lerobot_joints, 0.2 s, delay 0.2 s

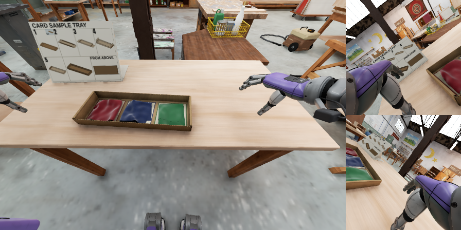R joints 91 91 -67 128 71 -30 19, 478 -263 989, 30 16 -94, 83 44 34, 90, tips 15 -6 125, 21 99 126, 4 99 126, -13 100 121. L joints 26 125 -44 100 64 20 51, 462 535 988, 34 -1 -94, -94 3 -34, 90, tips 15 6 124, 21 -100 126, 4 -99 125, -12 -100 122. Torso joints 399. Base. Camera 172 3 1272, 62 3 -79, 4 -100 0
{"right_j1.pos": 90.5, "right_j2.pos": 91.1, "right_j3.pos": -67.1, "right_j4.pos": 128.4, "right_j5.pos": 71.4, "right_j6.pos": -30.2, "right_j7.pos": 18.9, "right_grip.pos": 94, "right_thumb_x.pos": 15.1, "right_thumb_y.pos": -5.9, "right_thumb_z.pos": 124.8, "right_index_x.pos": 21.3, "right_index_y.pos": 99.0, "right_index_z.pos": 125.6, "right_middle_x.pos": 3.9, "right_middle_y.pos": 99.3, "right_middle_z.pos": 125.5, "right_ring_x.pos": -12.9, "right_ring_y.pos": 100.1, "right_ring_z.pos": 121.2, "left_j1.pos": 26.5, "left_j2.pos": 124.9, "left_j3.pos": -44.3, "left_j4.pos": 100.5, "left_j5.pos": 63.9, "left_j6.pos": 20.0, "left_j7.pos": 51.4, "left_grip.pos": 94, "left_thumb_x.pos": 14.9, "left_thumb_y.pos": 5.6, "left_thumb_z.pos": 124.4, "left_index_x.pos": 21.5, "left_index_y.pos": -99.8, "left_index_z.pos": 125.6, "left_middle_x.pos": 3.8, "left_middle_y.pos": -99.3, "left_middle_z.pos": 125.1, "left_ring_x.pos": -12.2, "left_ring_y.pos": -99.7, "left_ring_z.pos": 121.8, "t1.pos": 399.1, "forward.pos": 0.0, "left.pos": 0.0, "turn_left.pos": 0.0}

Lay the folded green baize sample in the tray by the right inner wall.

{"done": true}
